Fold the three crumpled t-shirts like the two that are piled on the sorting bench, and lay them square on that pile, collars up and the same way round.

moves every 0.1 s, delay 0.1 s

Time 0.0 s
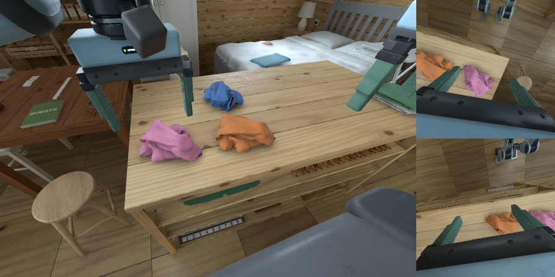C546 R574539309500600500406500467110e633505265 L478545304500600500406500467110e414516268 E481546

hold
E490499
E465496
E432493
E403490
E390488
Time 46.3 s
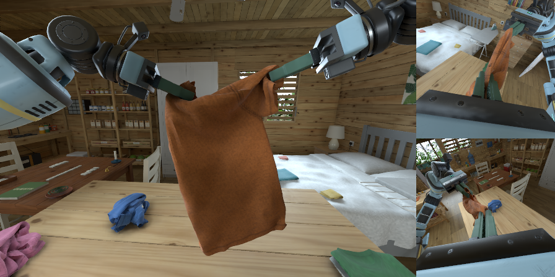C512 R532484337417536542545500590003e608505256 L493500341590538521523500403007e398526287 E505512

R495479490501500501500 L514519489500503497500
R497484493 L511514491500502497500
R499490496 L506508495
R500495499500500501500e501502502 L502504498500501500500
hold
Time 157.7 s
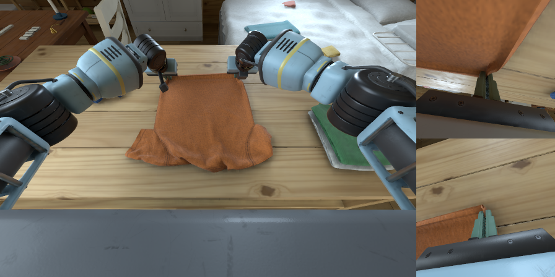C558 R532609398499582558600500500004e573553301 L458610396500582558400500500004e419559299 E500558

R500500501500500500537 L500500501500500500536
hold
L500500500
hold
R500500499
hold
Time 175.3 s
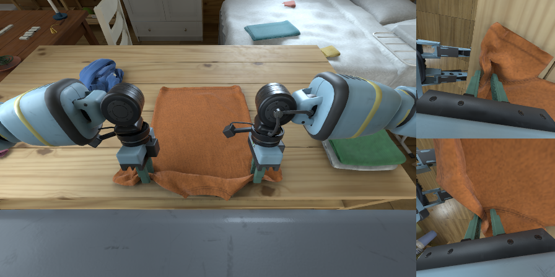C558 R534610286500593462500538593035e609551289 L459610286500593462500538593036e386558283 E500558

hold
hold
hold
hold
R501494503 L500495502
R501485505 L499485504
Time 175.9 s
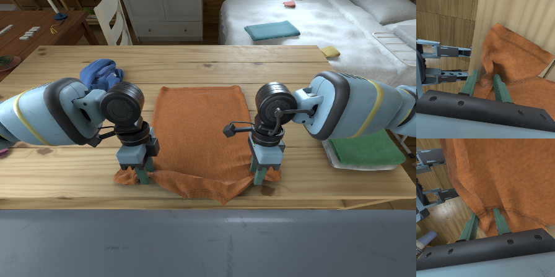C558 R534609286501593462500538593036e609551289 L459609286500593462500538593037e386558283 E500558

R500474506 L500474506500499500500
R500468506501500501506 L501468508502498500500
R500467507504500503500 L499468510505493500500e495480499
R502471508506501504500 L496470511507488499504
R504473508508501505500 L492471512508485499500
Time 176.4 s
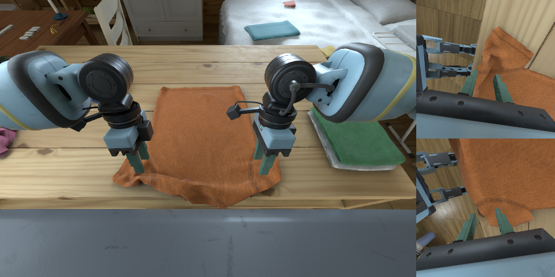C558 R535594290497594467499533595042e611544288 L458594291504595468491532594040e384550283 E500558

R507474507508501506500 L489472511509485499503
R511474507508501506500 L486473510509484499500
R514476507508501505503 L483476508509485500500
R517478506508501505500 L478479508509485500500
R520480506508501505504 L474481508509485499505
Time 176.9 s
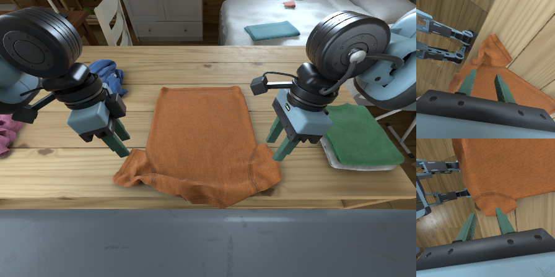C558 R541581294486598483499517598045e621538280 L450580296511599487464516592043e374543274 E500558

R522484506507501505500 L470484506509485499500
R524487506507501505500 L467486505509485500500
R524491504507501505500 L466490505508486500500
R523494502507501504500 L467494505507488500500
R519497501505501503500 L473497504505491500500
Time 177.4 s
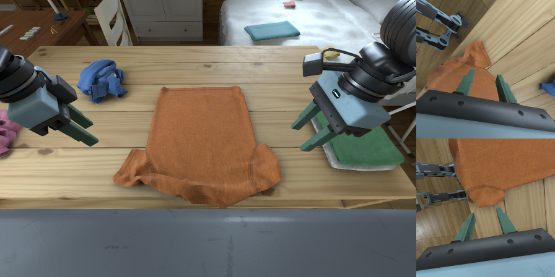C558 R553574296477597496500504600048e634537265 L432574299514599506441503581048e362540256 E500558

R513499502503500502505 L481499503504493500505
R507500502502500501500 L490500502
hold
R500500500500500500497
hold
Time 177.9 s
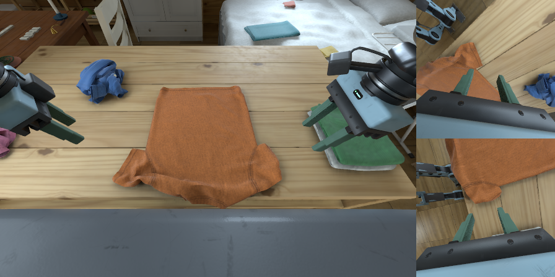C558 R557574297475597500500500600050e636538260 L427574300513599511436500577053e360540250 E500558

hold
hold
R492501500500500501500e497496505 L500501505500499499503
R482502499 L501503511501499499500e501499503
R472503498500500501500e487499521 L502504519502499498496
R463504498500500502503 L502505527503499497500e504499510
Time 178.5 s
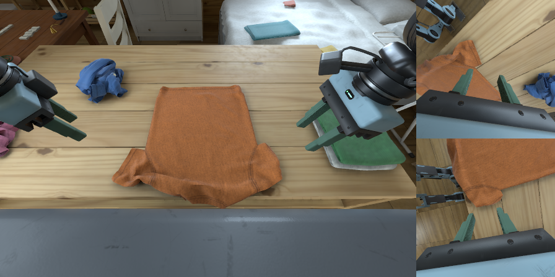C558 R550574297474597500500500600050e633536265 L428574305515598513435500576055e361540252 E500558

R456508495499500502500 L503509531502499497500
R451505495500500503494 L504504533504498497500
R450506495500500503500e467498533 L505507533504498496500
R450506496500500503500 L505509535504498496500e508505515
R450508496501500503500e462499530 L506509535504498496500
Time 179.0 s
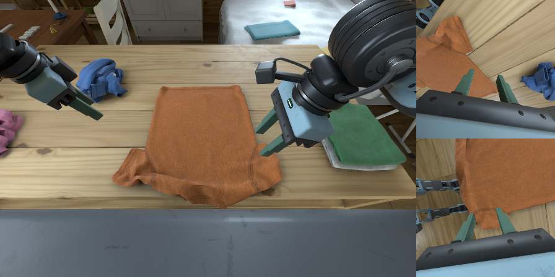C558 R524577294470595500500500600047e617537284 L430577323521596519433500574051e364540260 E500558

R452512495500500502500 L507512533503499497500e510511517
R450508495501500503500 L508506533505498497500
R450512493499500503500 L509512530503498496500
R451509494500500503503 L508508532504498496500
R452510494500500503500e457503516 L508511533504498496500
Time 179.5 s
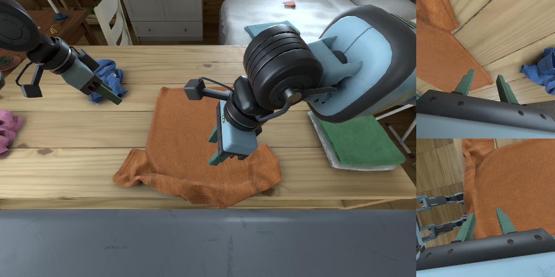C558 R498583291466594499500501600050e593539297 L434583340526593525431501572051e370545269 E500558

R454511494500500503495 L509511535503499497500
R455511494 L509511535503499498500
R455514494 L510513534503499498500
R454515494 L511515533
R454516494 L514517532502500499500
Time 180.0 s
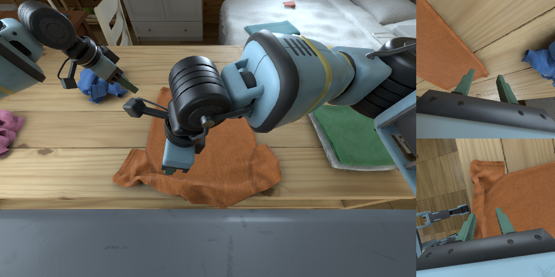C558 R473590288464593499500501600045e569543303 L439590358530591529429501571051e380550279 E500558

R454516494 L516518531502500498500e523506520
R454517494 L518519531502500498500
R456519493 L518518531
R459518492 L517518529502500499500
R463516493501500501500e464506491 L516516526
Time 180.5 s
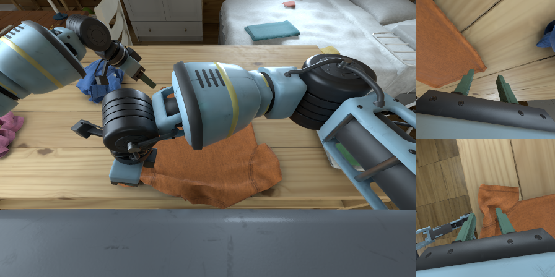C558 R449599284464593499500501600045e544548300 L448599375532589531430501571051e394554290 E500558

R471513495 L511514519
R481509497 L508510513501499499500
R491505499 L504505507
L501501502501500500500
hold
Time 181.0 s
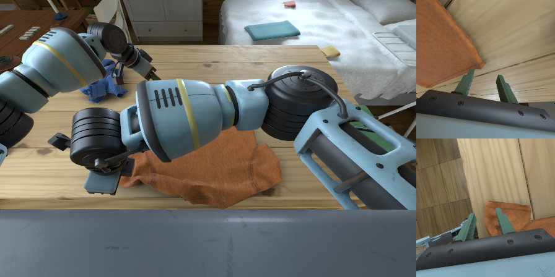C558 R440603282463593500500500600045e535549297 L452604381533588533429501571051e401556293 E500558

L500500500
R500501500 L500501500
R500507501 L502507497
R501514501 L505513495
R502517502500500501500 L506517493
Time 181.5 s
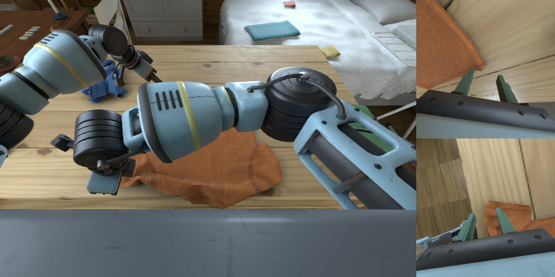C558 R440606282463593500500500600045e536551297 L453606380533588533429500571051e401557293 E500558

R502515502 L505517494
R501509501 L503512496
R500503501
hold
hold
hold
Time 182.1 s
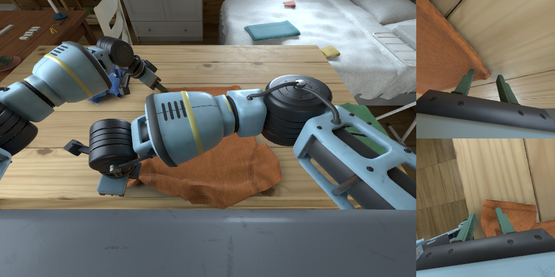C558 R440610283462593500500500600045e537554297 L455611378533588533429500571051e401560292 E500558

hold
R499501500 L500502501
R499502500
R499503500 L501503500
R499502501500501500494 L501503500500500500493
R500501502 L502503499
R500500502500500500492 L502503499500500501494
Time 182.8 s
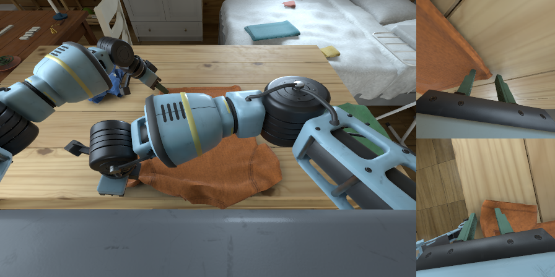C558 R440611283462593500501500600039e536554297 L455611378534588533429501571044e401560292 E500558

R500501503 L502503498
R499501503500500500491 L502503498500500500490
R499502504 L503503497500500500490
R499502503500500500497 L502503498500500501495
R500502503 L503503498
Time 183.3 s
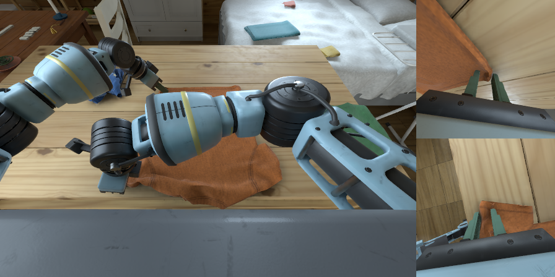C558 R440611285462593500500500600021e536554297 L456611377533588533429500571024e400560292 E500558

R500503503500500500493 L503504498500500500493
R500503504 L503504497
R500502503499500500496 L502503498499500500494
R500503504 L502504498
R500503504500500499496 L502504498500500501497
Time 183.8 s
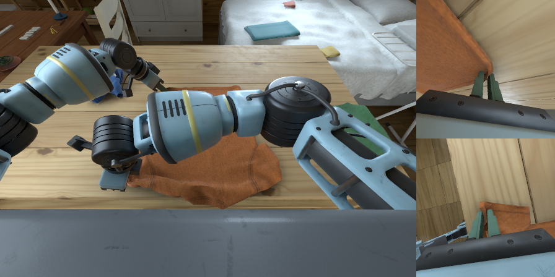C558 R439611286462592500500500600010e537554297 L457611376534588533429501571010e400560292 E500558

R500503504 L503504497
R500503503 L502504498500500500495
R500503504 L502504497499500500500
R500503504 L502504498
L502504498
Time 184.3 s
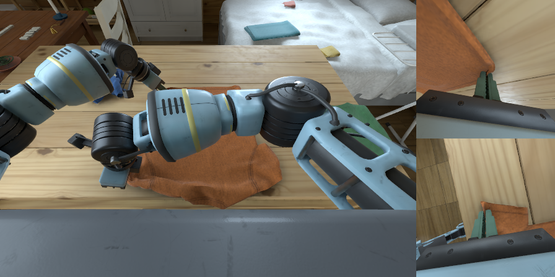C558 R439611288462593500500500600004e536554297 L458611375533588533429500571003e400560291 E500558

R501503502500500500500
hold
hold
hold
R504495502500500500500 L501500499
R508486503 L502496499
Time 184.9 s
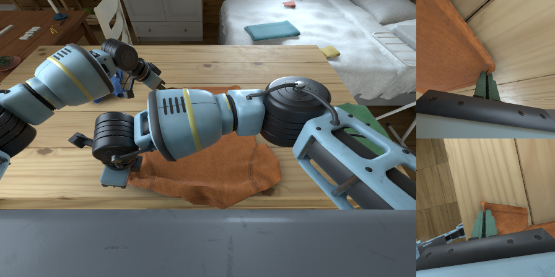C558 R440611288462593500500500600004e537554298 L459611375533588533429500571003e399560291 E500558

R513477502500500502500 L505490500499500501500
R517472501 L508486500499500501500
R521473499500500503500 L509486500499500502500
R523477497499500504500 L509488500498500502500
R526480498499500504500 L510490500498500502500
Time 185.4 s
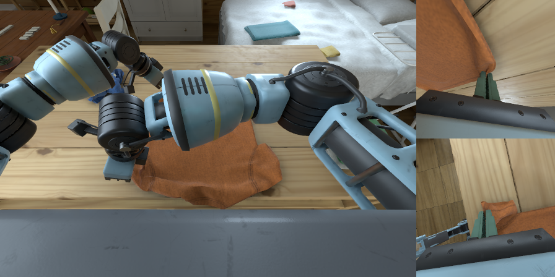C558 R448599288458591500500500600004e549548301 L462606374531590531429500571003e402557293 E500558

R528482499500500504500 L511491500498500502500
R530485499500500504500 L511492500498500502500
R531488499500499505500 L512493500498500502500
R532491499500499505500 L512496500497500503500
R533494499500500505500e541501497 L513497501497500503500
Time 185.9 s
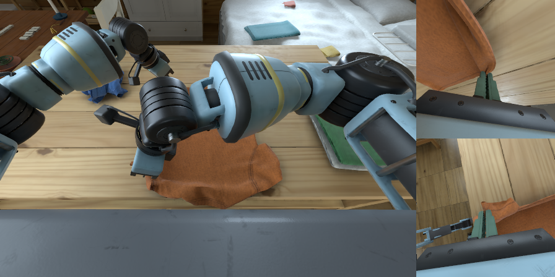C558 R464590287450587500500500600004e569548302 L468601374528592528429500571003e409554297 E500558

R533498499499500505500 L513498500498500502500
R533501499499500505500 L513500499498500502500
R532504499500500505500 L513501500498500502500
R532506500500500505500 L513503500498500503500
R531509500500500505500 L513504500498500503500
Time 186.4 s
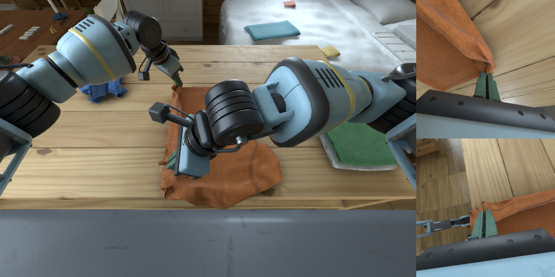C558 R482590287442582500500500600004e592552297 L475601374524594523429500571003e417553300 E500558

R530513500500500504500e540510480 L513506501498500502500
R529518499499500504500 L512508501498500502500
R527521499499500504500 L510510500498500502500
R524525499500500503500 L509513499498500502500
R519526499500500503500 L508512500
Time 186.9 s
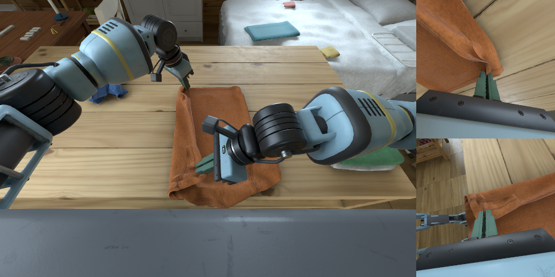C558 R497600287436577500500500600004e611560285 L481606375520596519429500571003e426554301 E500558

R514525500500500502500 L506512500499500501500
R509521500500500501500e511508490 L504510500
R504512500 L501505501
L500502500
R500501500500500500500
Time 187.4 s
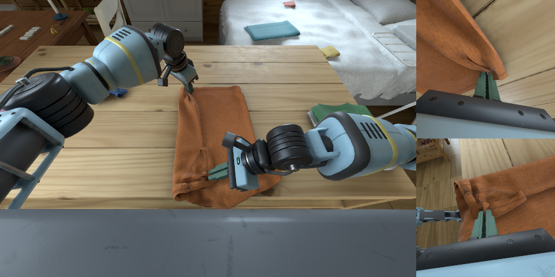C558 R503609286434575500500500600004e616563280 L483610375518597518429500571003e429555301 E500558

hold
R500500500
R498495501500500498500 L499499500
R495490500500500495500 L498497501
R492489500500500493500 L498496501
